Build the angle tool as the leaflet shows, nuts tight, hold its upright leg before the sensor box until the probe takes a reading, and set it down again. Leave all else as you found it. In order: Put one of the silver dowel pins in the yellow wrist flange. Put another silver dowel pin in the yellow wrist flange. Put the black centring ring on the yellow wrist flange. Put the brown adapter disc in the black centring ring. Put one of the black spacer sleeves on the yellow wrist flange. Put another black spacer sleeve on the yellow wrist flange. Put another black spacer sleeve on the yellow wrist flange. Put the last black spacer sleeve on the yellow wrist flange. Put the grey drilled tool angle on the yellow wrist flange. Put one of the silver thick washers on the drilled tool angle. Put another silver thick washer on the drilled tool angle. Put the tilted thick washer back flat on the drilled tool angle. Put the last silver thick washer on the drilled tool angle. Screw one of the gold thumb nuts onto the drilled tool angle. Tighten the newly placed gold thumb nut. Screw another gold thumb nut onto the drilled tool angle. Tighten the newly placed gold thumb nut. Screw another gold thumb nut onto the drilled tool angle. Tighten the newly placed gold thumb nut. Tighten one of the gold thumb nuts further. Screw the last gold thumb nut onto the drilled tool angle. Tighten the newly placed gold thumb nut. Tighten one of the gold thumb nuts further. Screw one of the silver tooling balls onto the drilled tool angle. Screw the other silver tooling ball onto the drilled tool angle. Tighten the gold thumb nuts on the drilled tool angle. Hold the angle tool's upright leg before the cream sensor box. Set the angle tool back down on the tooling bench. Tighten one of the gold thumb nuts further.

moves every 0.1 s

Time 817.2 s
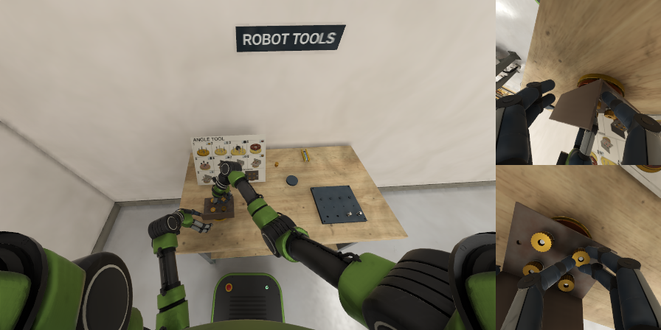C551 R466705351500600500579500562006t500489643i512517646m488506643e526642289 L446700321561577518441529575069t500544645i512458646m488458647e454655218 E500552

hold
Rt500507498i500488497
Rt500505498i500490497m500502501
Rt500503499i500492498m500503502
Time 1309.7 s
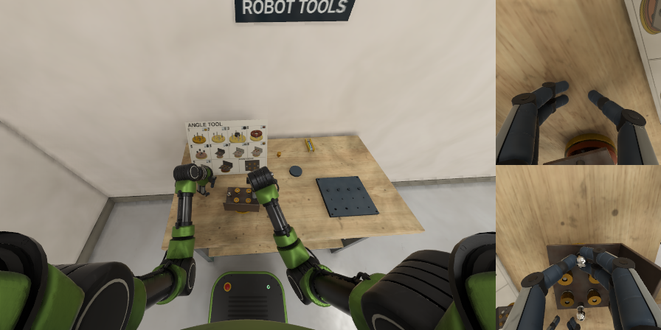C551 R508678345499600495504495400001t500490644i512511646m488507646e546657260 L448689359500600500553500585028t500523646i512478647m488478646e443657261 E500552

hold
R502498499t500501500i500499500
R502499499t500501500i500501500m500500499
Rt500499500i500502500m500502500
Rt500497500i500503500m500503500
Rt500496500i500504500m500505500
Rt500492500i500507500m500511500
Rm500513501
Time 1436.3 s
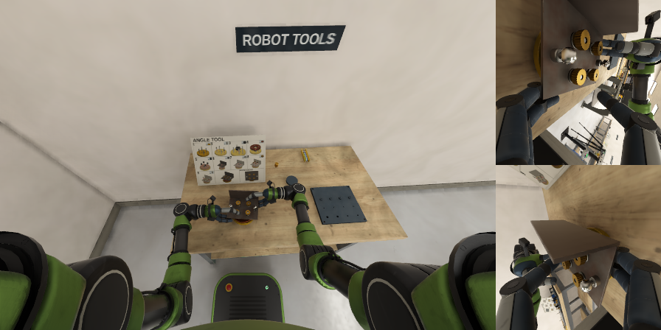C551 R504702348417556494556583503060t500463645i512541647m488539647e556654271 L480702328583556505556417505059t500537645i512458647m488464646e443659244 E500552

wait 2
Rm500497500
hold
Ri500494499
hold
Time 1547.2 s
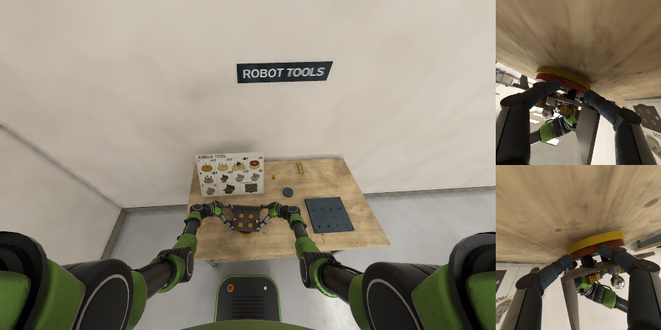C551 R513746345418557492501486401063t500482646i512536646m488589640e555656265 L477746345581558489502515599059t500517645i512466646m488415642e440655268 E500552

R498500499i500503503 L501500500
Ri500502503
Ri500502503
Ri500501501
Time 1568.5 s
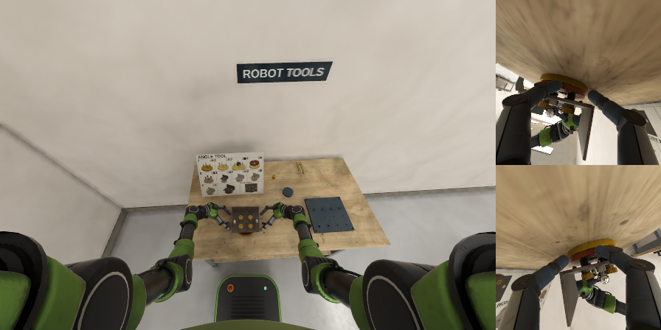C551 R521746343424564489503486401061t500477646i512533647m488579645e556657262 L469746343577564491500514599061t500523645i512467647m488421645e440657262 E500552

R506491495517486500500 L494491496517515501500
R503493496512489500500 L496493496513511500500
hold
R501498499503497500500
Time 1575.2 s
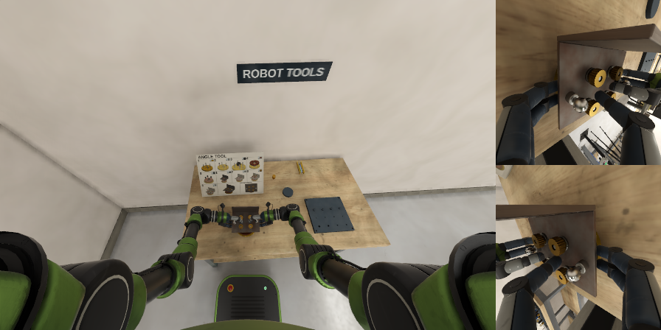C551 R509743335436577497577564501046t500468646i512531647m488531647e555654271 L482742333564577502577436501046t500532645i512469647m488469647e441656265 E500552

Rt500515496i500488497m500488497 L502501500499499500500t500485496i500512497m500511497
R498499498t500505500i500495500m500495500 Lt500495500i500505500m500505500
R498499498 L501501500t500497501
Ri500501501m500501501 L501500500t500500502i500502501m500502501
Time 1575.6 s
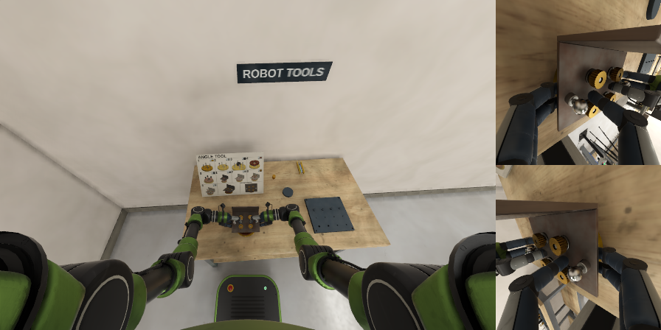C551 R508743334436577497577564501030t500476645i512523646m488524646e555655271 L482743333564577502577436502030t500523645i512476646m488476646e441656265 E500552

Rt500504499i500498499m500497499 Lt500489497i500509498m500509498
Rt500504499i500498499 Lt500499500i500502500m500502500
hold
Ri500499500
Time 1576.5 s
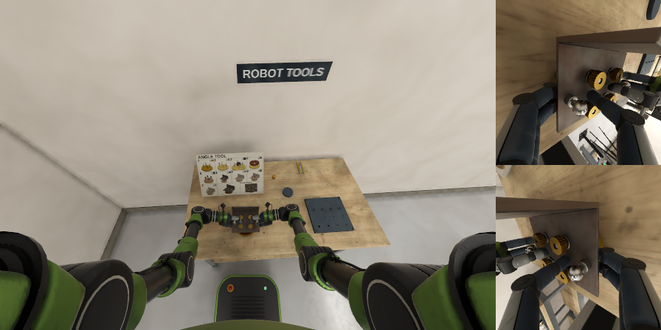C551 R508743334436577498577564502026t500480644i512521645m488524646e555655270 L483743334564577502577436502022t500519645i512480646m488480646e441656265 E500552

R499496498502501501500 L500496499502500500500t500489496i500509497m500510497
R499495498503501500500m500496499 L500495499503500500500t500500501i500502500m500502500
R500494498504500500500 L499493499504500500500t500494498i500507498m500508498
R500494499504500500500t500503500i500497500m500495499 L499493499504500500500t500506503i500500501m500499501
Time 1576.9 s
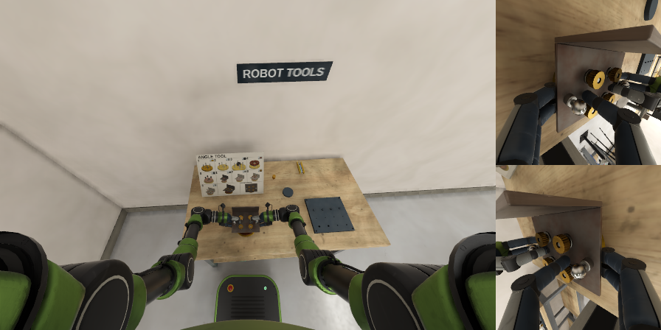C551 R508742334436577500577564503025t500480644i512522646m488522646e555655267 L483742333564577504577436501015t500514643i512481646m488482646e441656263 E500552

R501493499t500504499i500495499m500496499 L499492499t500506502
R501492499503500500500t500504499i500494499m500494499 L499491500503500500500
R502491500t500505499i500492498m500493499 L499491500503500501500
R502490500t500505499i500491498m500492499 L499491499
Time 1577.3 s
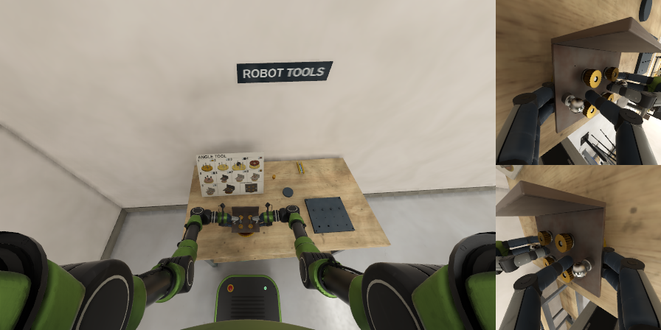C551 R507741333435576502576565505020t500484643i512522647m488520646e555656265 L483741333565576506576435499025t500519645i512477648m488478647e441657261 E500552

R502490500502500499500t500505499i500490497m500492498 L499491498
Rt500494503i500498500m500500501
R502493499t500493503m500501501 L498494499501499501500
L498495500i500507498
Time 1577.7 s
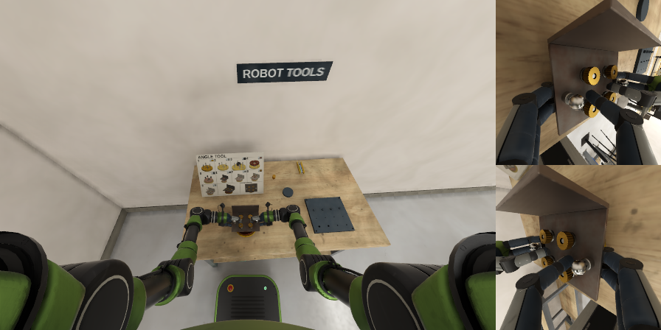C551 R508739333435576502576565506022t500483645i512523648m488520647e555656263 L483739333565576507576435498026t500520645i512475648m488479647e442657260 E500552

R502495500i500495498
Ri500493498
hold
L499496499
hold
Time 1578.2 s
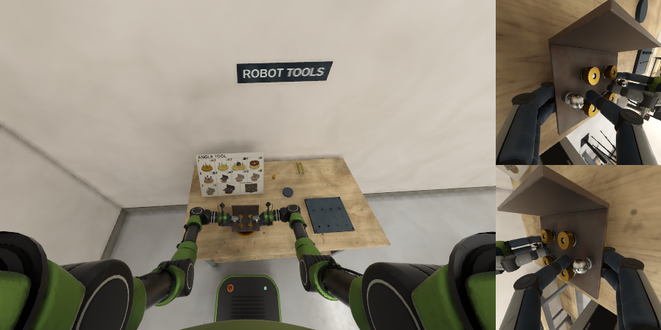C551 R508739333435576502576565505026t500480646i512525649m488521647e555656263 L483739333565576508576435498026t500520645i512475649m488478647e442657259 E500552

hold
hold
hold
hold
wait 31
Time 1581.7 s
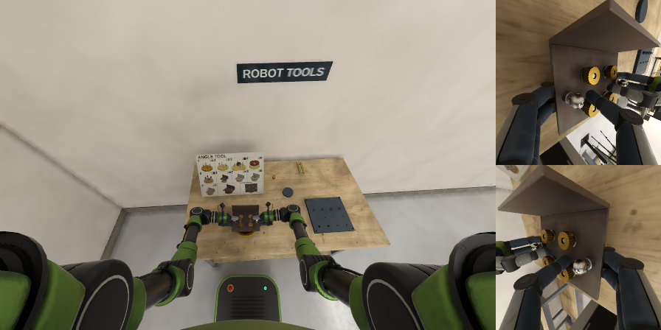C551 R508739334435576502576565505025t500480646i512524649m488521647e555656263 L483739333565576508576435498026t500520645i512474649m488478647e442657259 E500552

hold
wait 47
R501497498501500498500t500502500i500494498m500496499 L499496499501500502500t500499500i500507497m500504499
R501496498502500497500t500504498i500492497m500495498 Lt500498499i500509497
R501496498503501497500t500508497i500488496m500492497 L499495499503500503500t500491497i500513496m500509497
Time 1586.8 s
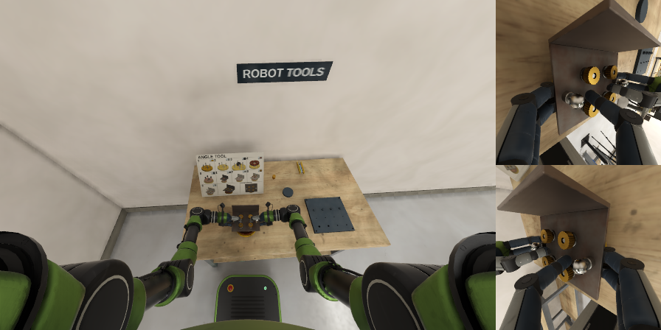C551 R508739333435576503576565506022t500483645i512524648m488520647e555656263 L483739333565576508576435498024t500518645i512475648m488479647e442657259 E500552

R501495498504501496500t500511496i500485495m500489497 L499494499504500504500t500485494i500519494m500514495
R501494498505500495500t500513495i500483494m500487496 L499492498505500505500t500482492i500523492m500518494
R501494498505500494500t500509497m500490497 L499491498505499505500t500488495i500519493m500513496
R501494499506500494500t500491504i500496499m500502501 L499493496504500506500t500512506i500503500m500496503
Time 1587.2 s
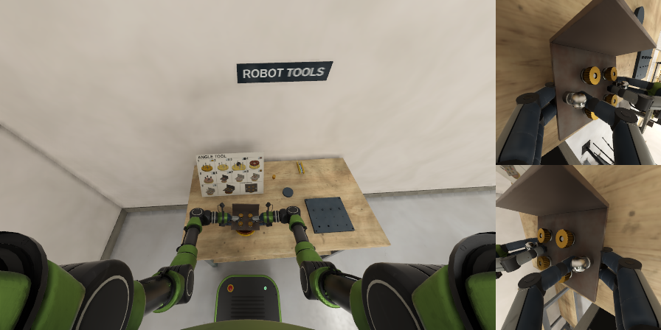C551 R507738333437577509577563504007t500493640i512520647m488513645e555657258 L483738334563576514577437499004t500505639i512481647m488488645e442658255 E500552

R501495497506498493500m500504502 L499494494504503507500
R501494497506495492500t500489505 L499493496505506508500i500503499
R501494500505496493500t500496502 L499492500505504507500t500505502m500501499
R501495500504497494500i500492497m500497499 L500493500505502506500t500501500i500508497
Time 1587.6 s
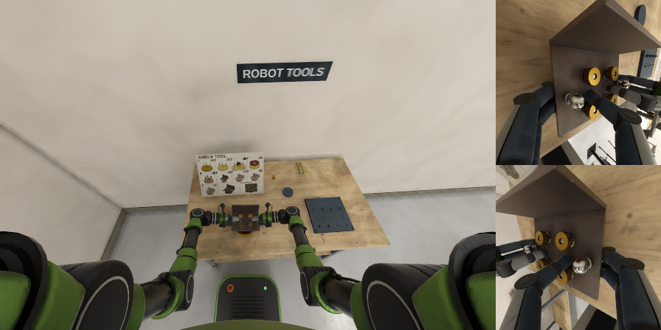C551 R508738334440579511580559509024t500482645i512525649m488521648e554658255 L483737333560579515580440495024t500518646i512475649m488480648e443658252 E500552

R501495499504499495500i500491497 L500493499504501505500
Ri500490497
R501496497503499496500 L500494499503501504500i500510497
Lm500504499
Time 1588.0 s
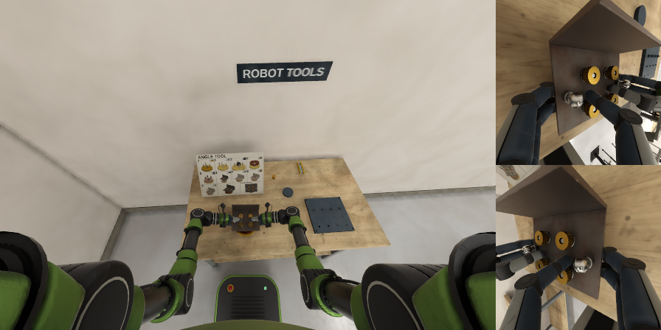C551 R508738334442581513582557510025t500482645i512527649m488522648e554658253 L483737333558580518582443493026t500519645i512473649m488479648e443658250 E500552

hold
hold
hold
Ri500488497
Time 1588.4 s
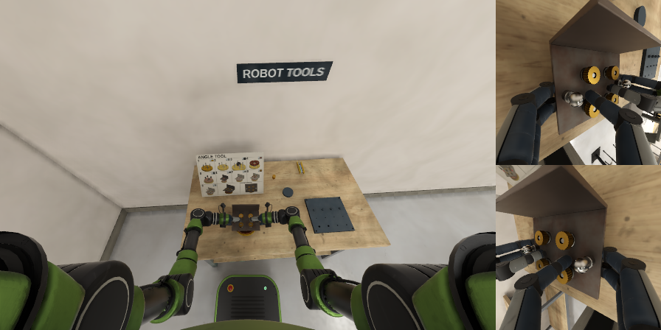C551 R508738334442581514582557510026t500482645i512527649m488522648e554658253 L483737333557580518582443493026t500519645i512472649m488478648e443658249 E500552

hold
hold
hold
hold
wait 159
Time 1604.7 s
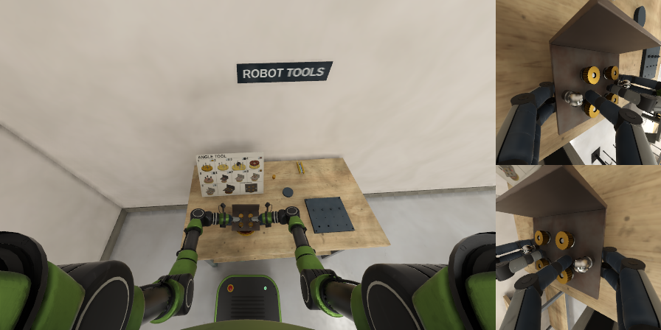C551 R508738334442581514582557510026t500482645i512527649m488522648e554658253 L483737333557580518582443493026t500519645i512472649m488478648e443658249 E500552

hold
hold
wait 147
B494500500
B480500500
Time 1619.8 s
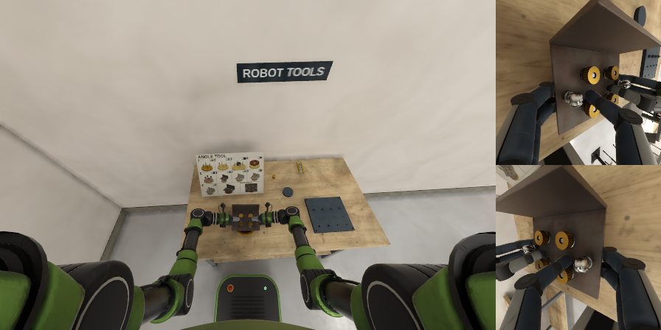C552 R508738333442581513582557510026t500482645i512527649m488522648e554658253 L483737333557580518582443493026t500519645i512472649m488478648e443658248 E500552

B463500500
B452500500
B449500500
B455500501
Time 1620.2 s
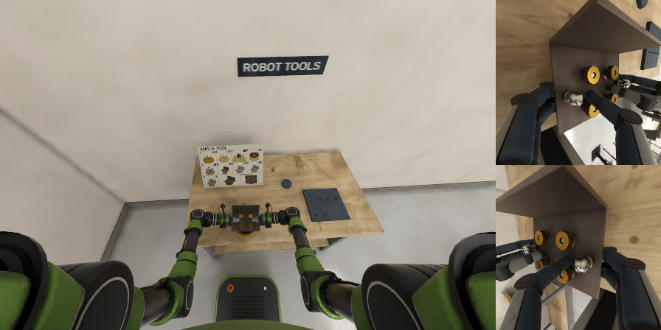C551 R508737333442581514582557510026t500482645i512528649m488522648e554658251 L483736332557580519582443493026t500519645i512472649m488478648e443658247 E500552

B470500501
B488500500
hold
Li500513497
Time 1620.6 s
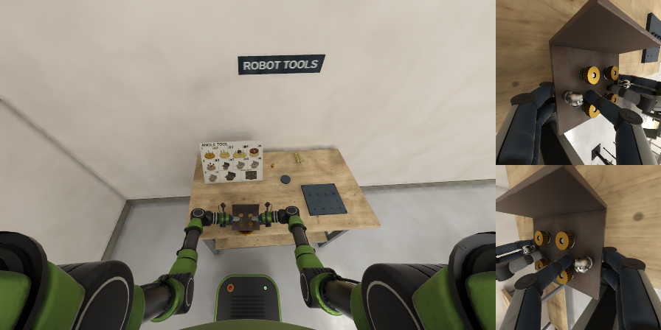C551 R508738336442581514582557510026t500482645i512527649m488522648e554658258 L483736336557580519582443493026t500519645i512472649m488478648e443658253 E500552

hold
hold
hold
hold
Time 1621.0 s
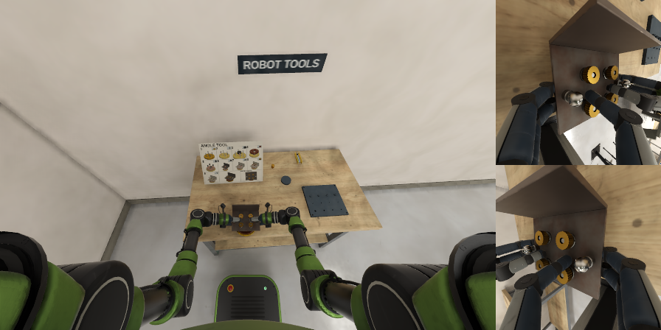C551 R508738333442581514582557510026t500482645i512528649m488522648e554658253 L483737333557580519582443493027t500519645i512472650m488478648e443658248 E500552

Li500513496
hold
hold
hold
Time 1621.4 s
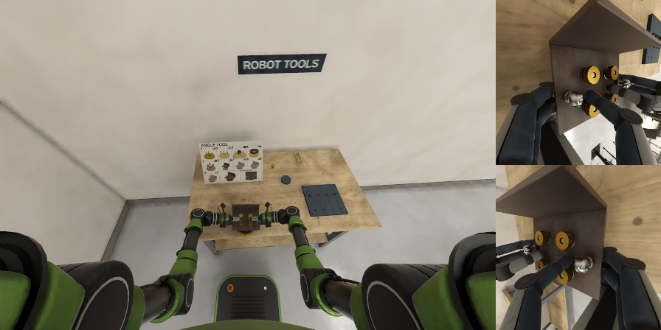C551 R508738334442581514582557510026t500482645i512528649m488522648e554658253 L483737333557580518582443493026t500519645i512472649m488478648e443658249 E500552

hold
hold
R500498496500500500500 L500498496500500500500
hold
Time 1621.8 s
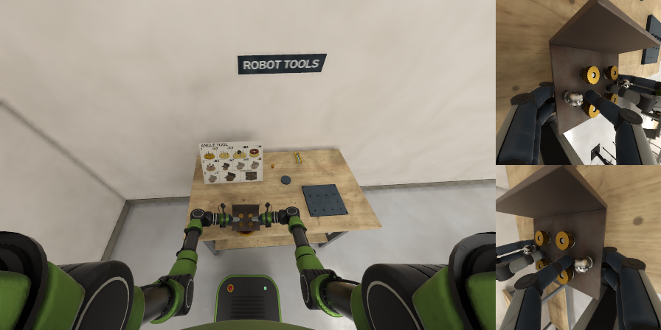C551 R508738334442580514581558509026t500482645i512528649m488522648e554658254 L483737333558579519581442494026t500519645i512472649m488478648e443658249 E500552

hold
L500497501501501502500
hold
hold
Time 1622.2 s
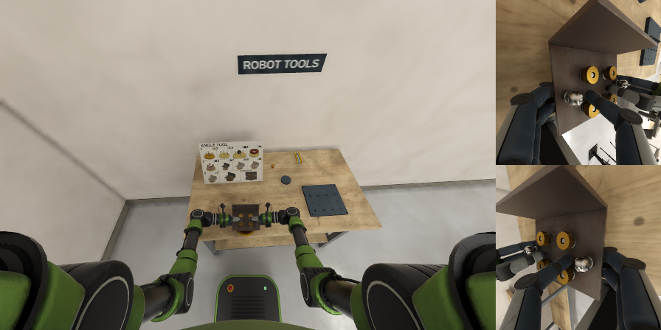C551 R508738334441579514580559508026t500482645i512528649m488522648e554658254 L483737333559578519580441494026t500519645i512472649m488478648e443658250 E500552

hold
hold
hold
hold
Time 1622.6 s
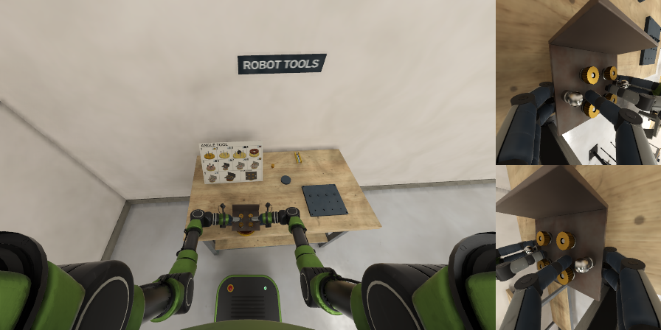C551 R508738334440579514580559509026t500482645i512527649m488522648e554658255 L483737334559578519580441494026t500519645i512472649m488478648e443658250 E500552

hold
hold
hold
R501496498 L499496498
hold
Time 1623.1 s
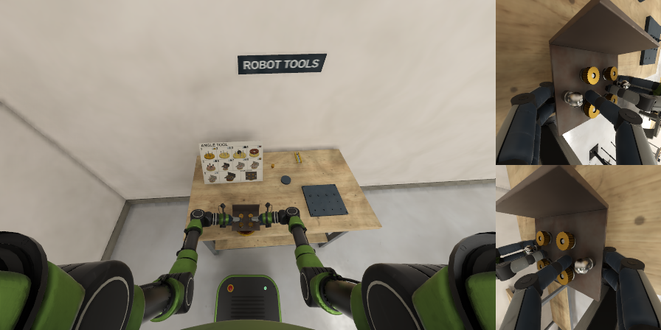C551 R508738334440579513580559509025t500482645i512526649m488521647e554658255 L483737334559579519581441494026t500519645i512473649m488479648e443658250 E500552

hold
hold
Ri500490497
hold
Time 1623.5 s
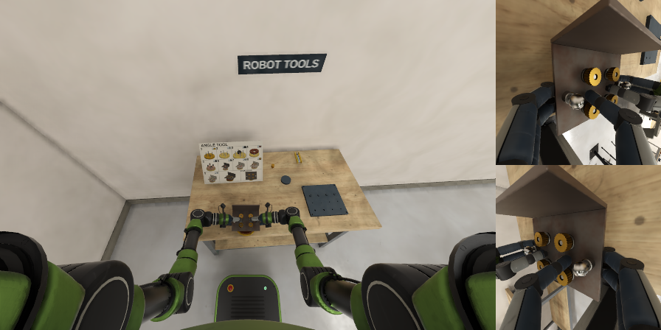C551 R508738334441580513581559509023t500482645i512524648m488520647e554658255 L483737334559579518581441493024t500518645i512475649m488479647e443658250 E500552

hold
Ri500491497m500499500 Li500511497
Rt500507498i500488497m500495499 Lm500505499
Rt500512496i500484495m500491498 Lm500506499
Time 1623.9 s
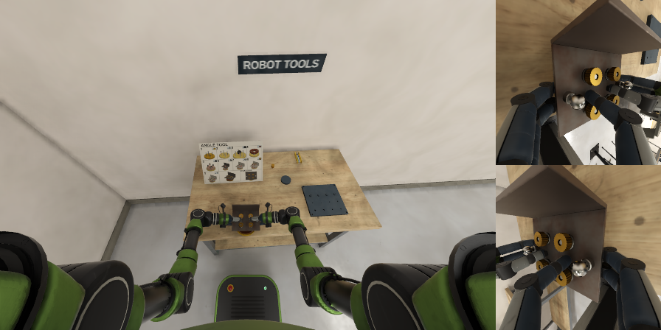C551 R508738334441579513580559510025t500481646i512526649m488520646e554658255 L483738334558579518581442493026t500519645i512472649m488479647e443658250 E500552

Rt500517493i500479493m500486496 B496500500
Rt500518492i500478493 Li500511498m500507499 B486500500
Rm500486495 Lm500506499 B473500500
Rt500519492i500478493m500485495 Lm500507499 B461500500
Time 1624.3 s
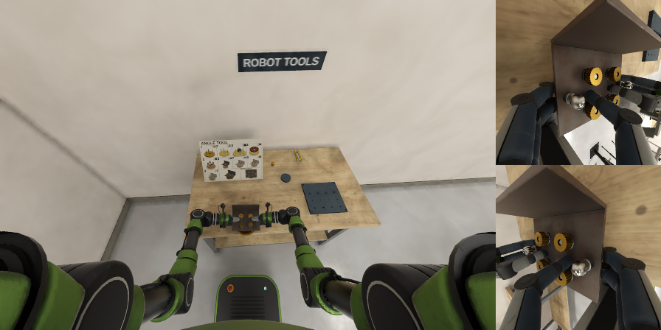C552 R508739332440579513580559509022t500483644i512525648m488519646e554658251 L483738332558579518581442494026t500518645i512472649m488479647e443658247 E500552

Rt500499501i500494499m500499501 Lm500508498 B451500500
R500495493502500497500t500502500i500492498m500498500 Lm500509498 B442500501
Rt500510496i500485495m500491497 B436500501
Rt500518492i500477492m500483494 Li500511497m500508498 B432500500
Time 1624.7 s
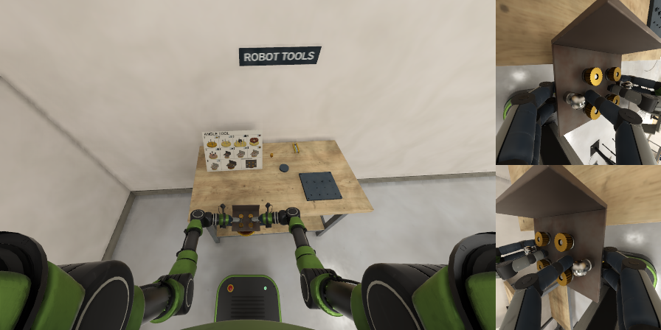C551 R508738334440579514580559509022t500484644i512526648m488520646e554658257 L483737333558579519581442493026t500518645i512472649m488479647e443658253 E500552

R501496501t500520491i500475492m500481494 Lm500505499 B431500500
Rt500522489i500474491m500480493 Lm500504499 B432500500
Rt500522489i500474491m500480493 B435500501
R500497499t500521490i500476491m500482493 Lm500506499 B439500500
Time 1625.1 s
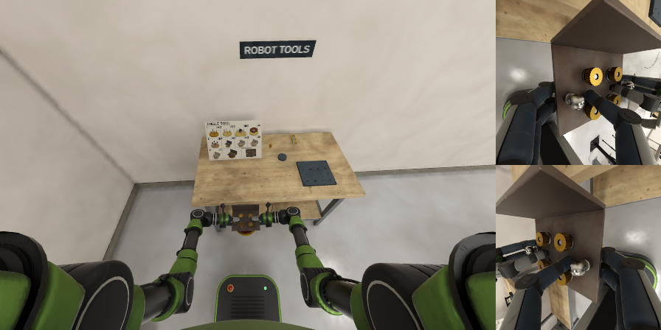C551 R508737334440579514580559510017t500486643i512523647m488517645e554658258 L483738334559579518581441493026t500518645i512471649m488478647e443658254 E500552

Rt500520491i500477492m500483494 B447500500
Rt500519491 Lm500508498 B456500500
B468500501
Lm500509498 B480500501
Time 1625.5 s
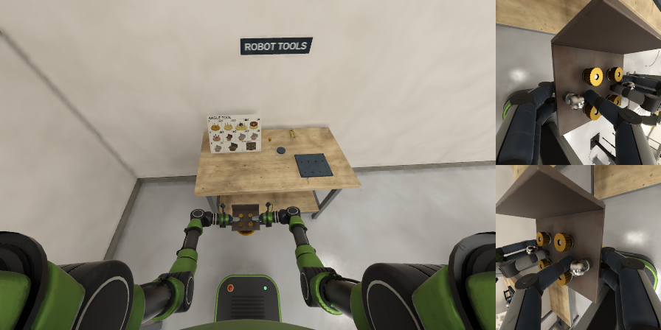C551 R508737336440579514580559510016t500486643i512523647m488516645e554658258 L483737335559579519581441493026t500518645i512471649m488479647e443658254 E500552

Lm500510497 B492500499
Lm500511497 B500498496
B505494490
Rt500519491 Lm500507498 B508490483
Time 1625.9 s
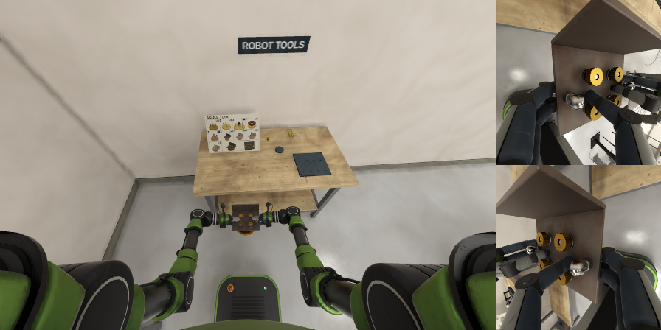C551 R509737334440579513580559509016t500486642i512523647m488516644e555658255 L484738334559579518581441494026t500518645i512471649m488479647e443658250 E500552

Lm500505499 B510486475
B512482468
B514478461
R502498498 Lm500507499 B517475454
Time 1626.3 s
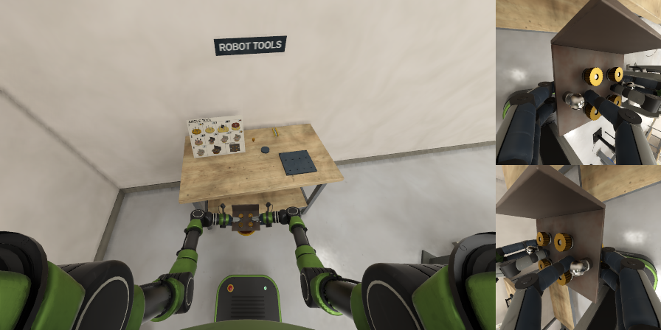C551 R508737334440579514580559509016t500486642i512522647m488516644e553658255 L483738334559579519581441494026t500518645i512470649m488478647e442658249 E500552

B520472448
Rt500514494i500481493 Li500511497m500507498 B522468442
Rt500490508i500496499m500500501 Li500513497m500507498 B524465437
Rt500489508i500495498m500498500 Li500512497m500507498 B525462432
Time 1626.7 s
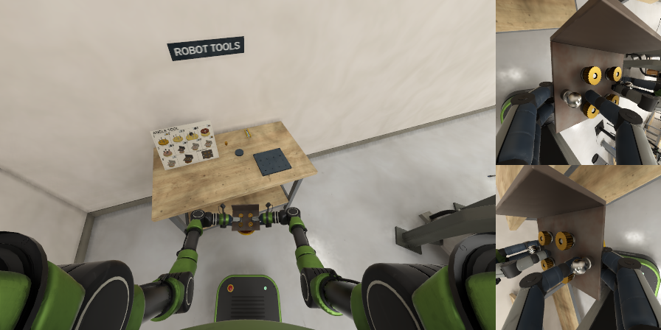C551 R508737334439578514579560508003t500497637i512519647m488515645e555658254 L484738334559578519580440494026t500519645i512472649m488478648e444658250 E500552

Ri500493498m500497500 B527459428
Rt500495503i500493498m500497499 Li500512497m500505498 B528456423
Rt500500501i500490497m500495499 Li500511497m500504499 B529454419
Rt500502500 B530453416
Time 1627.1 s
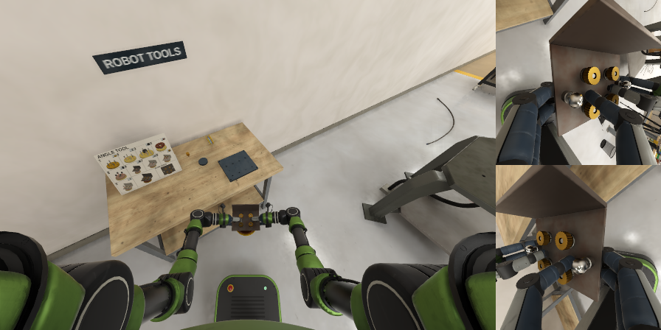C551 R508738334440579514580559509015t500487643i512522648m488517646e552658254 L484737333560578519580440494025t500519645i512473649m488479647e440658246 E500552

Rt500502500 B531451414
Ri500491497 B532450412
Rt500500501 B532449411
Rt500499501i500492497m500496499 B532449410
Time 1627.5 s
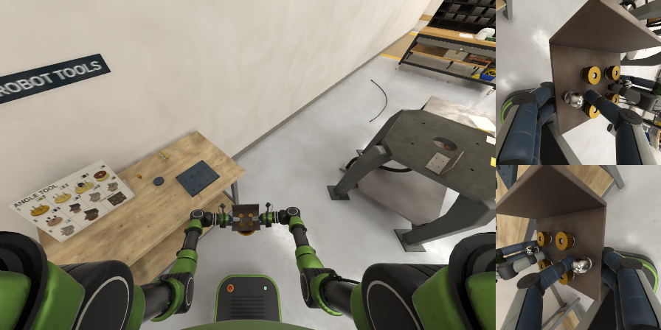C551 R508738334440579514580559509015t500488643i512522648m488518647e551658253 L484737333560578518580440494025t500519645i512474649m488479648e440658246 E500552

Rt500498501i500492498m500496499 B532449410
Rt500498501i500493498m500496499 B532449410
B532450411
R501498498t500496502i500494498m500498500 B531451413
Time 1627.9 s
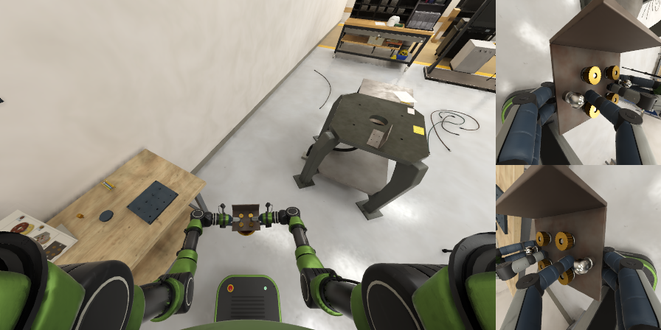C551 R508738334440579514580559509019t500485644i512524648m488519647e551658253 L483737333559578518580441493024t500519645i512475649m488480647e440658246 E500552

Ri500493498 B530452416
Rm500497499 B529453419
R500496497 Li500512497 B529456422
B527459425
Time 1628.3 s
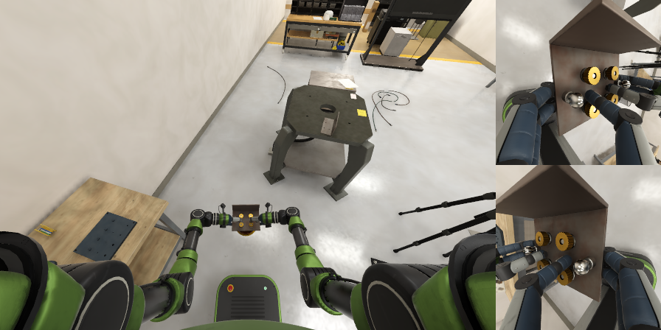C551 R507738334441579513580559509024t500482645i512525649m488521647e551658254 L483737333559579518581441493025t500518645i512473649m488479648e440658246 E500552

B526461430
B524463435
Ri500490497 B522467440
B520470446
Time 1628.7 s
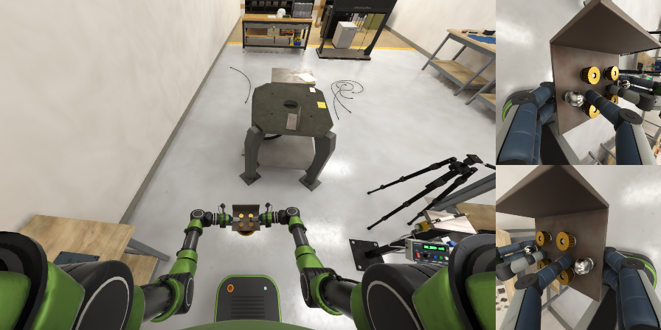C551 R507738333441579513580559509025t500482645i512526649m488521647e552658253 L483737333559579519581441493026t500518645i512473649m488479648e440658247 E500552

B518474452
B516477459
B513481465
B511485473
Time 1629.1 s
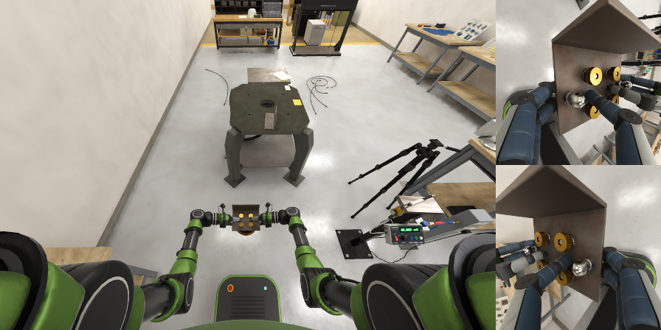C551 R507738334441579513580559509025t500481646i512526648m488520646e552658254 L483737333558579519581442493027t500518645i512471649m488478648e441658248 E500552

Ri500491498m500496500 Li500512497 B508489480
Rm500495500 B505493487
hold
Rm500494500
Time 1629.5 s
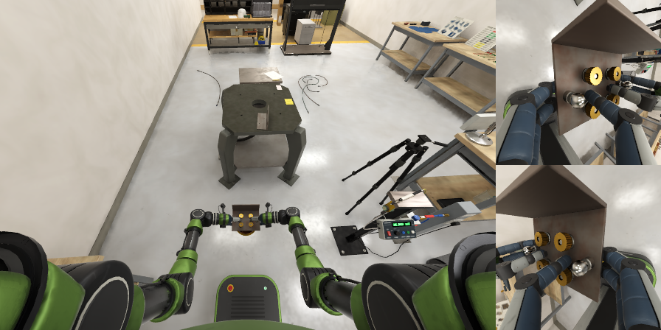C551 R507738334441579513581559509025t500481646i512526648m488520647e553658254 L482737333558579518581442493027t500518645i512471649m488478648e442658249 E500552

Rm500493500
hold
Rm500493500
Rm500492499
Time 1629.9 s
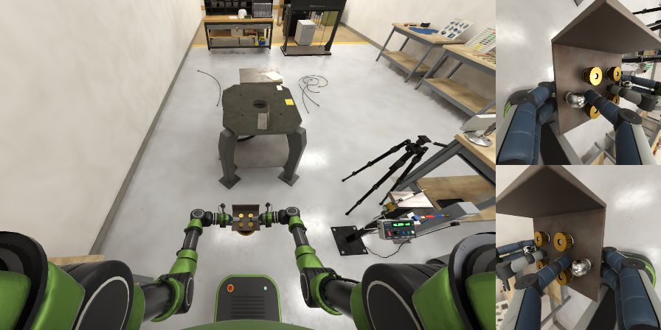C551 R508738334441580514581558509025t500481646i512526648m488520647e555658255 L483737334558579518581442493027t500518645i512470649m488478648e443658250 E500552

hold
Rm500492499
Rm500491499
hold
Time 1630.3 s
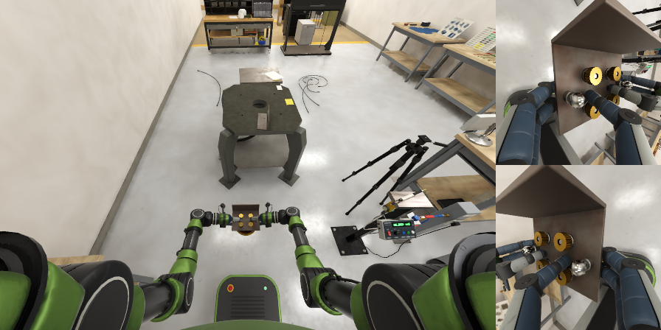C551 R508738334441580514581558509025t500480646i512526648m488519647e554658254 L483737333558579518581442493027t500518645i512470649m488478648e443658250 E500552

hold
Rm500490498
hold
hold
R500499498500500500500m500489498 L500499498500500500500 B501501498
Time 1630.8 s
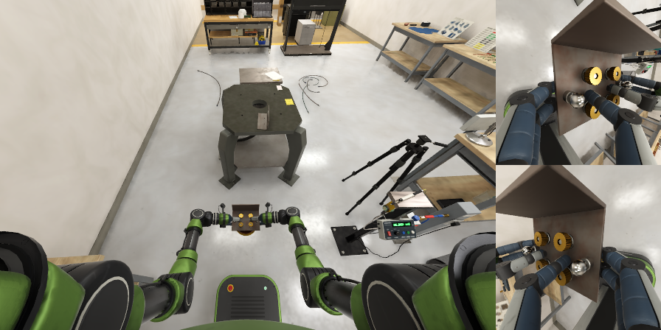C551 R508738334441580514581558509025t500480646i512526648m488519647e554658254 L483737334558579518581442494027t500518645i512470649m488478648e443658250 E500552

B504503492
B510507482
L500497500 B516511470
Rm500489497 B522516460
